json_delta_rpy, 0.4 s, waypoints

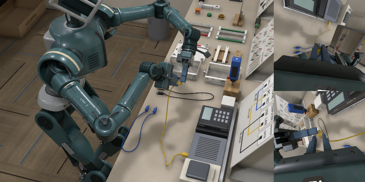R 479 25 213, 42 63 -65, -1 -72 -70, 21. L 507 45 211, 2 -69 -72, 0 -72 69, 12. Base. Camera 753 -1365 1293, -24 74 -63, 95 31 0

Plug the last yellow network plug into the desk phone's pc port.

{"right": {"position": {"x": 1.7, "y": 5.5, "z": -1.3}, "rotation": {"roll": 0.6, "pitch": -0.2, "yaw": 0.2}, "grip": 0.00}, "left": {"position": {"x": -4.7, "y": -7.4, "z": 3.5}, "rotation": {"roll": -1.5, "pitch": 0.8, "yaw": -0.4}, "grip": 0.00}}
